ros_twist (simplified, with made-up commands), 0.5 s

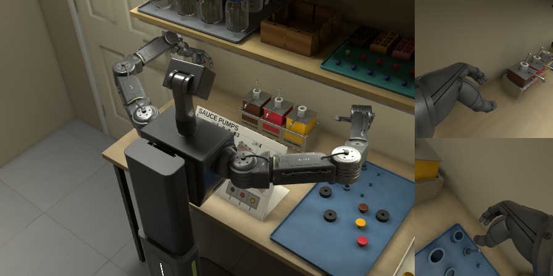R 628 -352 161, 0 0 -100, 97 23 0, 31, tips 12 18 104, 20 61 106, 5 61 105, -8 34 56, -18 32 50. L 580 358 244, -16 -62 -77, -97 25 0, 49, tips 13 -8 104, 20 -70 106, 5 -70 106, -8 -34 55, -18 -33 50. Base. Camera -767 -805 1391, 56 50 -66, 62 -78 -6

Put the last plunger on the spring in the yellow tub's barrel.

right_twist: {linear: {x: -0.005, y: -0.084, z: -0.075}, angular: {x: 0.00, y: -0.01, z: -0.06}}
right_gripper: {position: 0.031}
right_thumb: {thumb_x: 0.000, thumb_y: 0.000, thumb_z: 0.000}
right_index: {index_x: 0.000, index_y: 0.000, index_z: 0.000}
right_middle: {middle_x: 0.000, middle_y: 0.000, middle_z: 0.000}
right_ring: {ring_x: 0.000, ring_y: 0.000, ring_z: 0.000}
right_little: {little_x: 0.000, little_y: 0.000, little_z: 0.000}
left_twist: {linear: {x: 0.000, y: -0.001, z: 0.000}, angular: {x: 0.00, y: 0.00, z: 0.00}}
left_gripper: {position: 0.049}
left_thumb: {thumb_x: 0.000, thumb_y: 0.000, thumb_z: 0.000}
left_index: {index_x: 0.000, index_y: 0.000, index_z: 0.000}
left_middle: {middle_x: 0.000, middle_y: 0.000, middle_z: 0.000}
left_ring: {ring_x: 0.000, ring_y: 0.000, ring_z: 0.000}
left_little: {little_x: 0.000, little_y: 0.000, little_z: 0.000}
cmd_vel: {linear: {x: 0.000, y: 0.000}, angular: {z: 0.000}}
